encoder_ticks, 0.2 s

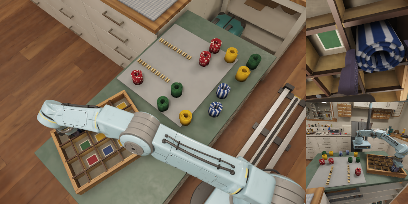R joints -15 72 16 38 -41 85 -73, 733 242 69, 0 0 -100, 96 -28 0, 53. Torso joints 528. Base. Camera 259 210 910, 34 -29 -89, -75 -66 -7
1874,2868,2229,2478,1584,3013,1222,53,528,0,0,2048

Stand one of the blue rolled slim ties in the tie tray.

1874,2870,2229,2479,1585,3010,1224,43,528,0,0,2048
